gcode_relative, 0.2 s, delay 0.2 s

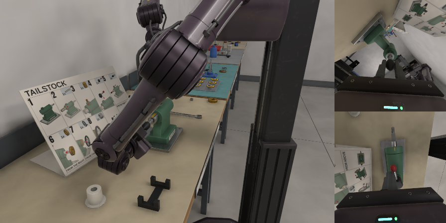R 316 -84 194, 1 1 -100, -96 27 -1, 0. L 337 67 125, -27 -96 0, 68 -19 71, 23. Base. Camera 213 817 494, 6 -92 -38, -100 -7 0

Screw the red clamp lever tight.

T1 G91 G1 X-3.4 Y-0.1 Z0.0
T2 G91 G1 X-0.1 Y-0.4 Z0.1 A0.0 B0.0 C0.0 S0.0
